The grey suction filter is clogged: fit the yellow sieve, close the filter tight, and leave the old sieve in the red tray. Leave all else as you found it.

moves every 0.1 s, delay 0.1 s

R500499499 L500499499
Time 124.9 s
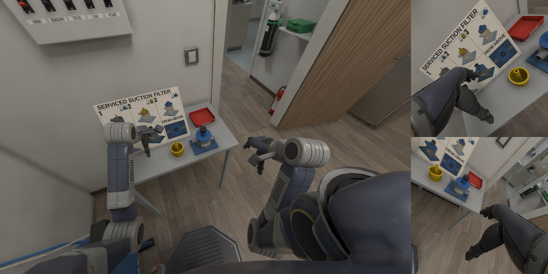C551 R545618322500600500475500597096t515488623i521606624m504606625r487607622l472604602e545632259 L434629347500600500525500403096t515512623i521394624m504394625r487393622l472396602e440626260

R500497499e500497501 L500497499
R500490499e500490500 L500490499e500490500
R500482499e500483500 L500482499e500482500
R500478499e500479502 L500477499e500479501
R500478498e500479502 L500477499e500479501
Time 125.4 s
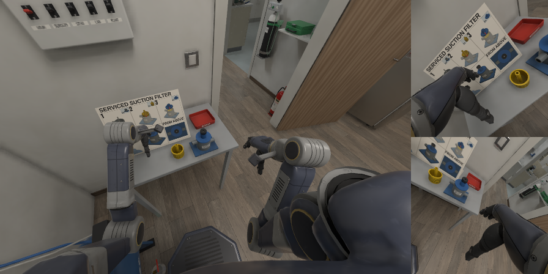C551 R545618322500600500475500597096t515488623i521606624m504606625r487607622l472604602e545632260 L434628347500600500525500403096t515512623i521394624m504394625r487393622l472396602e440625261

R500482499e500481497 L500482499e500481499
R500490499e500488496 L500490499e500488499
hold
hold
hold
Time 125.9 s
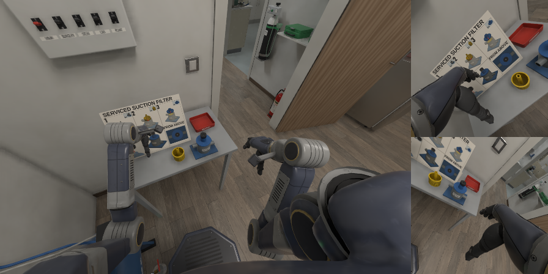C551 R545618322500600500475500597096t515488623i521606624m504606625r487607622l472604602e545632259 L434629347500600500525500403096t515512623i521394624m504394625r487393622l472396602e440625260

hold
hold
B504497500
B513489502
B525479504
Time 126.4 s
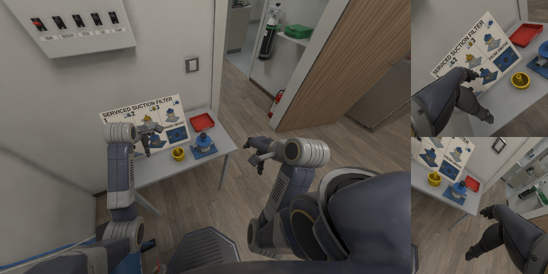C551 R546618323500600500475500597096t515488623i521606624m504606625r487607622l472604602e546632260 L435628348500600501525500403096t515512623i521394624m504394625r487393622l472396602e441626262

B534471505
B539467505
B539467505
B534472504
B525480503
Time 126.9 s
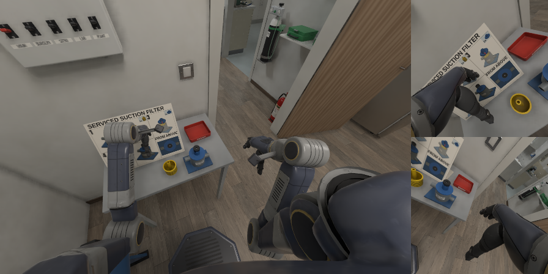C552 R545619321500600499475501597096t515488623i521606624m504606625r487607622l472604602e544632257 L434629346500600499525499403096t515512623i521394624m504394625r487393622l472396602e439625258

B513490502
hold
hold
hold
hold
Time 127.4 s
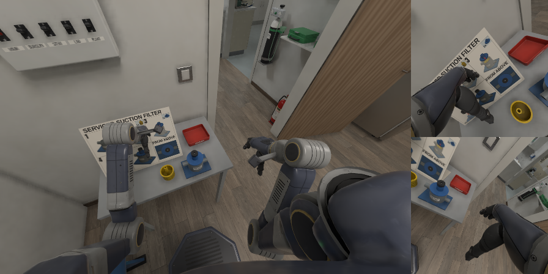C551 R545618322500600500475500597096t515488623i521606624m504606625r487607622l472604602e546632260 L435628347500600500525500403096t515512623i521394624m504394625r487393622l472396602e441626261

hold
hold
hold
hold
hold
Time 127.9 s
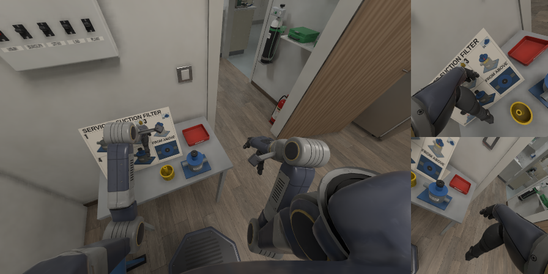C551 R545618322500600500475500597096t515488623i521606624m504606625r487607622l472604602e545632259 L434629347500600500525500403096t515512623i521394624m504394625r487393622l472396602e440625261

hold
hold
Li501500500r500511501l500502501
Li502500500m501500500r500542494l502524507
Li502500500m502500500r502563467l506554496
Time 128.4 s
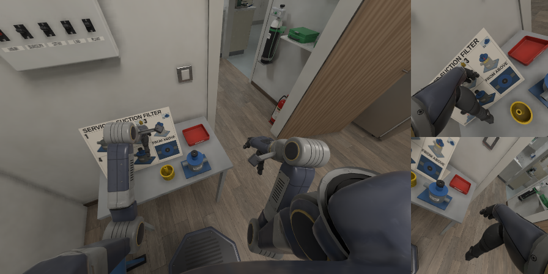C551 R545618322500600500475500597096t515488623i521606624m504606625r487607622l472604602e545632259 L434629347500600500525500403096t515512623i523395624m505394625r487425619l473413608e440625260

Lr503549448l507560468
Lr502521458l505536455
Ll501510466
Ll500499485
Lr500500498
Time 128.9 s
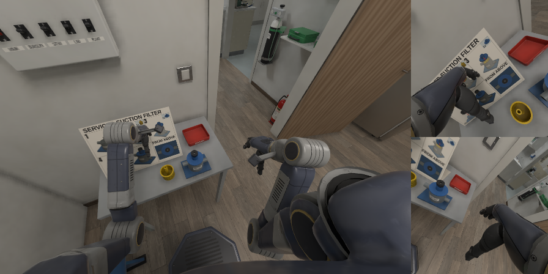C551 R545618322500600500475500597096t515488623i521606624m504606625r487607622l472604602e545632259 L434629347500600500525500403096t515512623i523394624m506394625r490461570l478462562e440625260

Lr500500498l500499497
Ri501500500r500489501l500498501 Lr500500498
Ri502500500m501500500r500458494l502476507 Lr500500498
Ri502500500m502500500r502437467l506446496 Ll501500500
Rr503451448l507440468 Lr500499499
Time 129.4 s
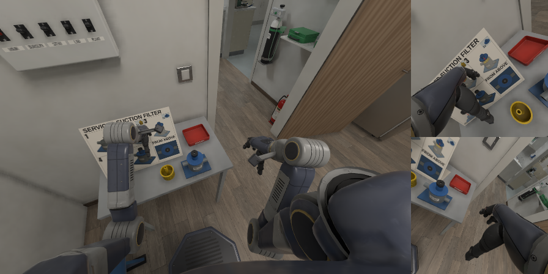C551 R545618322500600500475500597096t515488623i523605624m505606625r488560612l474574609e545632259 L434629347500600500525500403096t515512623i523394624m506394625r490461567l478461559e440625260

Rl505464455 Lr500499499
Rl501490466
Rl500501485
Rt500501500i500498501m500499500r500501495 Lt500499500i500502500m500501500
R497501500500505500500t500509501i500488501m500491500l500501497 L498495498t500491501i500512501m500509500
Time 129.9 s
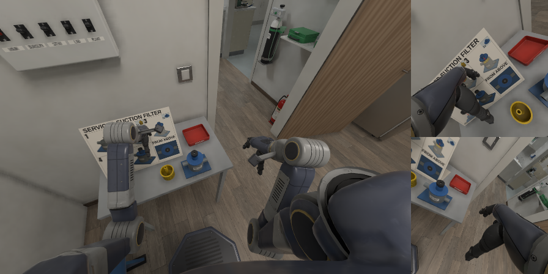C551 R545618322500600500475500597096t515488623i523605624m506606625r490539569l479539561e545632259 L434629347500600500525500403096t515512623i523395624m506394625r490460566l479461560e440625260

R492503502500512500500t500511501i500486501m500488500 L494489495t500488501i500515501m500512500
R484504505500516500500t500514501i501489500m500488500 L489480493t500486501i501513500m500512500
R475505509500518500500t500512500i501490500m500488500 L485470491t500489500i501512500m500512500
R469507512500518500500t500513500i500489500m500488500 L483465489t500490500i500512500m500512500
R466509514501517500500t500513500i500489500m500488500 L482463489t500488500i500506500m500512500
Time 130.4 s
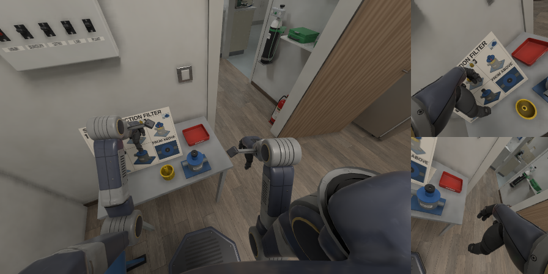C551 R533622327500600499508501600059t515510624i524582626m506584625r490540566l478539559e546632257 L427614342500600500525500403059t515492624i524419625m506416625r490460566l479461560e437622266

R465509514501518500500t500502500i500501500m500499500 L483466490t500490500i500505500m500510500
R465507513500518500500t500506500i500499500m500498500r500500499l501500499 L486472490t500496500i500504500m500505500
R465506514500518500500t500502500i500496500m501495500r499500500l501500500 L489479492t500497500m500503500
R464507516501518500500t500504500i500496500m500495500r500500501 L493486494r500500499
R464509516501517500500t500501500i500499500m500499500r500500501 L496492496t500493499i500503500m500505499r500500498l500500498
